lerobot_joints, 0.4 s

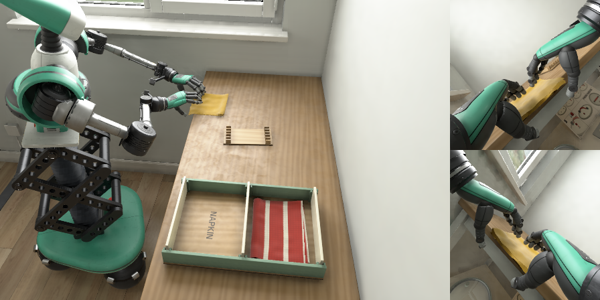R joints 66 14 -97 96 -25 -74 98, 537 109 10, 65 13 -75, 74 14 66, 79, tips 15 0 124, 21 94 126, 4 94 125, -13 94 122, -27 93 108. L joints 41 62 -57 95 -7 18 66, 567 184 9, 46 -47 -75, -52 54 -66, 80, tips 15 1 125, 21 -94 125, 3 -94 125, -13 -95 122, -27 -92 108. Torso joints 212. Base. Camera 341 -1290 975, 19 73 -66, 97 -24 0
{"right_j1.pos": 66.1, "right_j2.pos": 14.0, "right_j3.pos": -97.4, "right_j4.pos": 95.8, "right_j5.pos": -24.9, "right_j6.pos": -74.5, "right_j7.pos": 98.0, "right_grip.pos": 83, "right_thumb_x.pos": 14.7, "right_thumb_y.pos": -0.4, "right_thumb_z.pos": 124.4, "right_index_x.pos": 21.3, "right_index_y.pos": 93.7, "right_index_z.pos": 125.7, "right_middle_x.pos": 3.7, "right_middle_y.pos": 94.0, "right_middle_z.pos": 125.3, "right_ring_x.pos": -12.9, "right_ring_y.pos": 94.2, "right_ring_z.pos": 121.6, "right_little_x.pos": -27.1, "right_little_y.pos": 93.4, "right_little_z.pos": 107.6, "left_j1.pos": 40.5, "left_j2.pos": 62.5, "left_j3.pos": -56.6, "left_j4.pos": 94.9, "left_j5.pos": -7.1, "left_j6.pos": 17.6, "left_j7.pos": 65.9, "left_grip.pos": 83, "left_thumb_x.pos": 14.9, "left_thumb_y.pos": 0.7, "left_thumb_z.pos": 124.5, "left_index_x.pos": 21.3, "left_index_y.pos": -94.0, "left_index_z.pos": 125.2, "left_middle_x.pos": 3.5, "left_middle_y.pos": -94.2, "left_middle_z.pos": 125.3, "left_ring_x.pos": -13.0, "left_ring_y.pos": -94.5, "left_ring_z.pos": 121.7, "left_little_x.pos": -27.2, "left_little_y.pos": -92.3, "left_little_z.pos": 108.0, "t1.pos": 212.2, "forward.pos": 0.0, "left.pos": 0.0, "turn_left.pos": 0.0}

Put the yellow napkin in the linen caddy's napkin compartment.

{"right_j1.pos": 66.3, "right_j2.pos": 14.5, "right_j3.pos": -96.7, "right_j4.pos": 93.2, "right_j5.pos": -24.9, "right_j6.pos": -71.4, "right_j7.pos": 98.7, "right_grip.pos": 83, "right_thumb_x.pos": 14.8, "right_thumb_y.pos": -0.3, "right_thumb_z.pos": 124.5, "right_index_x.pos": 21.3, "right_index_y.pos": 93.9, "right_index_z.pos": 125.7, "right_middle_x.pos": 3.8, "right_middle_y.pos": 93.8, "right_middle_z.pos": 125.3, "right_ring_x.pos": -12.9, "right_ring_y.pos": 94.7, "right_ring_z.pos": 121.6, "right_little_x.pos": -27.7, "right_little_y.pos": 95.9, "right_little_z.pos": 106.5, "left_j1.pos": 44.1, "left_j2.pos": 59.3, "left_j3.pos": -59.2, "left_j4.pos": 90.8, "left_j5.pos": -8.7, "left_j6.pos": 18.1, "left_j7.pos": 67.5, "left_grip.pos": 83, "left_thumb_x.pos": 15.0, "left_thumb_y.pos": 0.7, "left_thumb_z.pos": 124.6, "left_index_x.pos": 21.3, "left_index_y.pos": -93.8, "left_index_z.pos": 125.2, "left_middle_x.pos": 3.5, "left_middle_y.pos": -93.8, "left_middle_z.pos": 125.3, "left_ring_x.pos": -12.9, "left_ring_y.pos": -94.3, "left_ring_z.pos": 121.7, "left_little_x.pos": -27.8, "left_little_y.pos": -94.8, "left_little_z.pos": 106.9, "t1.pos": 212.2, "forward.pos": -0.1, "left.pos": 0.0, "turn_left.pos": 0.0}
